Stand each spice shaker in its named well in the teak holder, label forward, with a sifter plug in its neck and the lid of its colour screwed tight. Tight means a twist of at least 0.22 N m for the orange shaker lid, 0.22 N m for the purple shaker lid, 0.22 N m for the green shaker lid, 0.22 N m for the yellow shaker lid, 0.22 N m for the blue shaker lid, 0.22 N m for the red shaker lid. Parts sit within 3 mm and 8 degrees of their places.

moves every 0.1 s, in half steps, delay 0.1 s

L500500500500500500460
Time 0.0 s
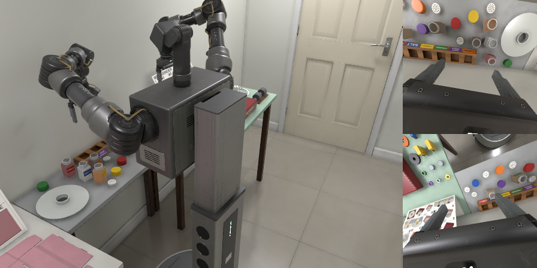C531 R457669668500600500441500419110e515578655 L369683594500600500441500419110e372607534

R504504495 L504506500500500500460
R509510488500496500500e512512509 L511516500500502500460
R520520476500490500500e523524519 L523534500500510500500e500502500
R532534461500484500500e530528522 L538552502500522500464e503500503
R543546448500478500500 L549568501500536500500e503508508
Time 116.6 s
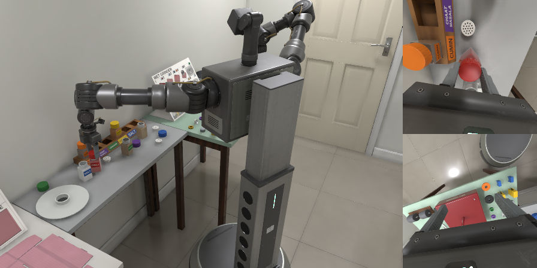C531 R576688697500600500441500419110e629587695 L373729584500600501565500424046e397631536

L499506497500546500500e500494500
L499504497
L499504497500504500500
hold
hold
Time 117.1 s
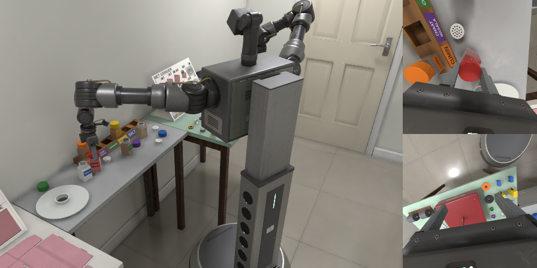C531 R575688697500600500441500419110e629587695 L373729584500600501548500412046e397630536

hold
hold
L500500500
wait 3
L498500499500500500514
L498500499500500500510
hold
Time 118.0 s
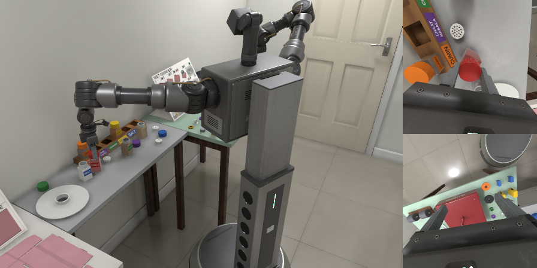C531 R575688697500600500441500419110e629587695 L373729584500600500548500412058e397630536

hold
L500500500500490500500
L501500498500466500500
L501500498500436500500
L501500498500410500500
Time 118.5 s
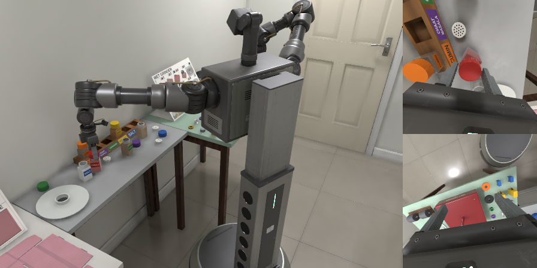C531 R575688697500600500441500419110e629587695 L373729584500600500562500421056e397630536

L501500498500394500500
L500500500500388500500
L500500500498390499500
Re500500500 L502500501500390500500e499506502
L502500501500388500500
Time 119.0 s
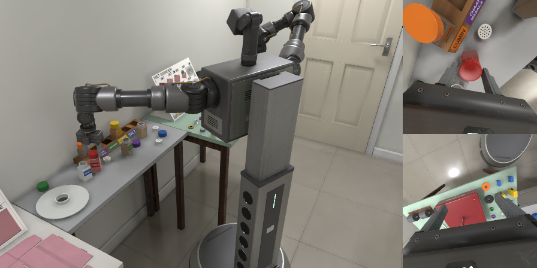C531 R575688697500600500441500419110e629587695 L373729584500600500600500504056e397634535

L500500500500388500500
L500500500500388500500
L500500500500388500500
L500500500500388500500
L500500500500388500500e498504499
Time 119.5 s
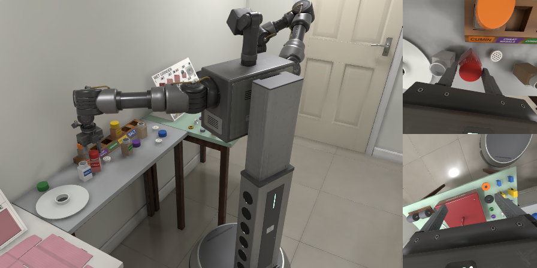C531 R575688697500600500441500419110e629587695 L373729584500600500549500587056e397637533

L500500500500388500500
L501500503500388500500
L500500500500388500500
L500500500500388500500
L500500500500388500500
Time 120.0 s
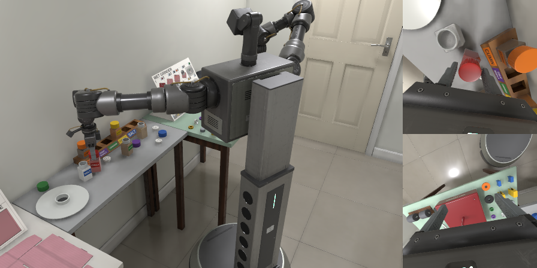C531 R575688697500600500441500419110e629587695 L373729584500600500452500588056e397639533

L502500501500386500500e500504500
L502500501501386498500e499492502
L502500501501388498500
L500500500500388500500
L500500500500388500500e501504498
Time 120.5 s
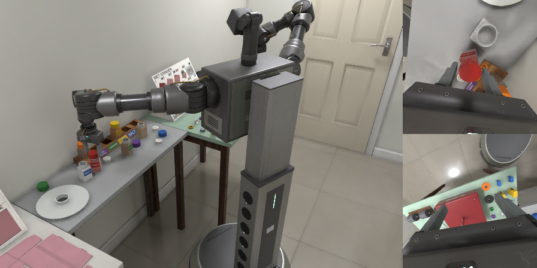C531 R575688697500600500441500419110e629587695 L373729584500600500400500506056e397639533

L500500500500388500500e499494502
L500498500501388498500
L500498500501388498500
L500500500500386500500
L500502500498394499500e501502503
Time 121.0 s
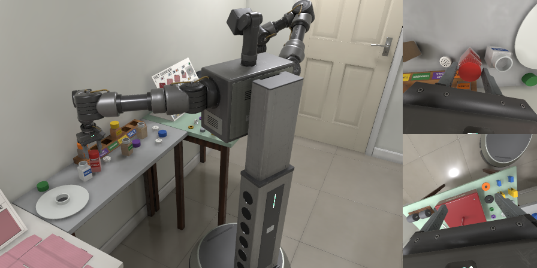C531 R575688697500600500441500419110e629587695 L373729584500600501442501419056e397640533

L502500501500412500500
L502498501500436500500
L500500500500466500500
L500500500
hold
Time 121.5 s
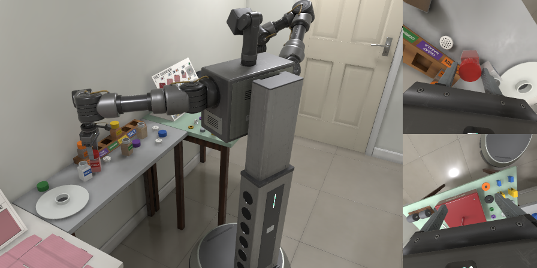C531 R575688697500600500441500419110e629587695 L373729584500600500497500400056e397641533

L500500500500502500477
hold
hold
hold
hold
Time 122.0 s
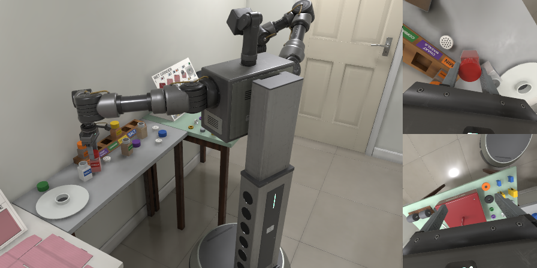C531 R575688697500600500441500419110e629587695 L373729584500600500496500400045e397641533

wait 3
L501506498
L501510498500504500500
L500512500500526500500
L500512500500554500500
L500512500498584499500
L500512500498604499500
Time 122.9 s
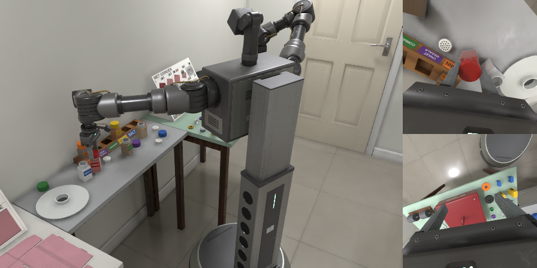C531 R576688697500600500441500419110e629587695 L373729584500600500471500404045e397640533

L500512500500612500500e499490504
L500512500500614500500
L500512500500616500500
L500512500500614500500
L500512500500614500500
